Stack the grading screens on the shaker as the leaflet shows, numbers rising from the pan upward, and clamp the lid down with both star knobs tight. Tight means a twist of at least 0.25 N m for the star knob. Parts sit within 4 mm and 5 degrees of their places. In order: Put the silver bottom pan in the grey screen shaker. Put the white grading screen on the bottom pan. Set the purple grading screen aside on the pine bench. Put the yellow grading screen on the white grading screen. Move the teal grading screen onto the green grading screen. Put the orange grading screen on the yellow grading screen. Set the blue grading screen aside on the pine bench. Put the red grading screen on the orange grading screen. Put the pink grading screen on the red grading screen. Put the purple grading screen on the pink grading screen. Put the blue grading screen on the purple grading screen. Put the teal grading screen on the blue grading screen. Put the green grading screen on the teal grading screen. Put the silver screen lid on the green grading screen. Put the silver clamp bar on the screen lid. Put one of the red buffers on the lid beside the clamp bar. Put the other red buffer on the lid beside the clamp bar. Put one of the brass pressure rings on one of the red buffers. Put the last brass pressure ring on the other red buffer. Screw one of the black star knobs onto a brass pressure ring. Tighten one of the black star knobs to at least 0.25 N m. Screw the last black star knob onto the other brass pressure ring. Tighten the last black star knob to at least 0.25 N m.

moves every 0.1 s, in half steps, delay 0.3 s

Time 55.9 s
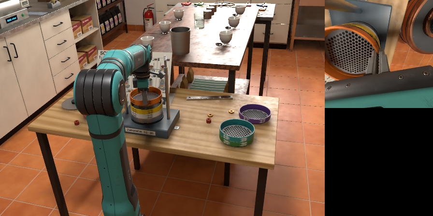C530 R469681576500600500503500400004

R498504498
R498510498
R498516498
R498520500
R498520500
R500518498
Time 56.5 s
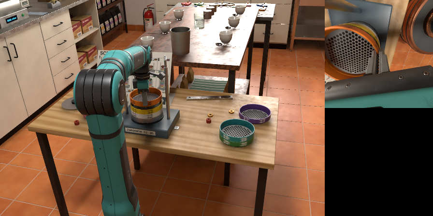C530 R469683576500600500503500400004

hold
R500504498
hold
hold
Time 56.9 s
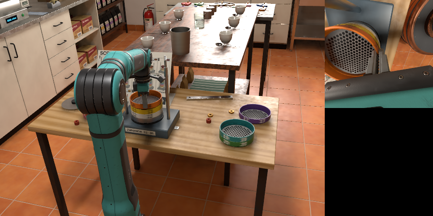C530 R469686576500600500503500400004

R500498498500500500522
hold
hold
hold
hold
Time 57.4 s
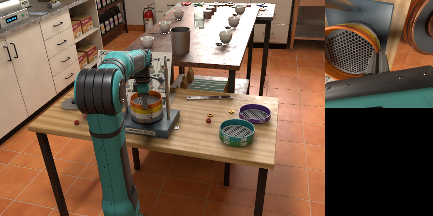C530 R469686576500600500503500400026

hold
R500486498
R500474498
R498456498
R496444496
R482440497
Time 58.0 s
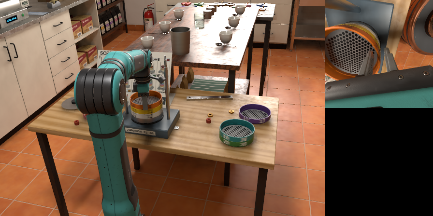C530 R469686576500600500503500400026

R464444497500498500500
R430466498500496500500
R398488501500494500504
R366512507500492500500
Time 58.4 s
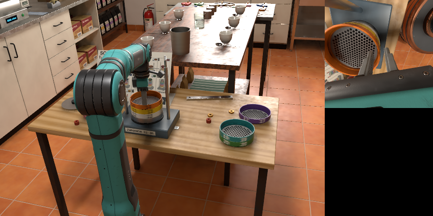C530 R468678576500600500503500400026

R347526519500490500500
R342540535500490502500
R344548553500490502500
R349554569500490502500
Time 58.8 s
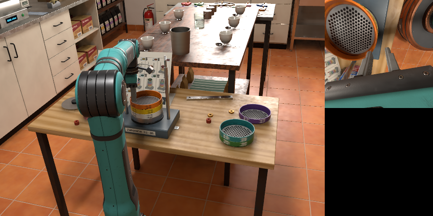C530 R452676577501600500506500400030

R355554580502490502500
R371550588502488502500
R392546591502484502500
R417538587502480502500
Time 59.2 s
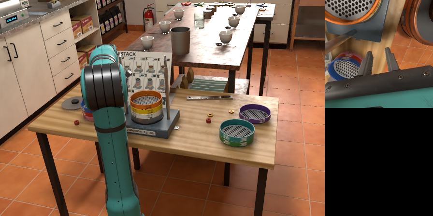C530 R427683586501600500512499401030

R441530575500478502500
R463520556500480502500
R477512540502486500500
R488506522502492500500
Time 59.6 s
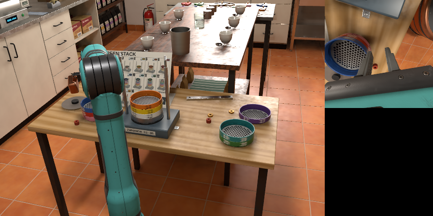C530 R410691600501600500520500402030

hold
hold
hold
hold
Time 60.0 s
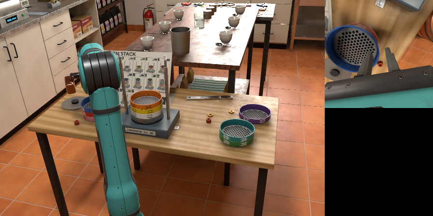C530 R406693607500600500528500404030

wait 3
R501496496
hold
hold
R501506498
R501518498
R501530498
R501536498
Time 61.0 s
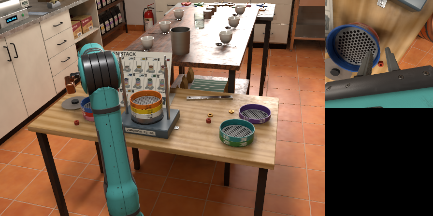C530 R406693607500600500528500404030

R501538498
R501538498
R501534498
R501526498
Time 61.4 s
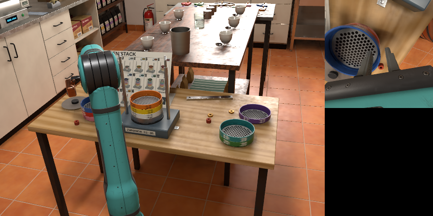C530 R406699607500600500528500404030

hold
hold
hold
R499498498
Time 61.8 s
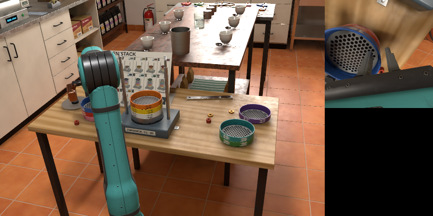C530 R406704607500600500528500404030

hold
hold
hold
R501498498500500500470
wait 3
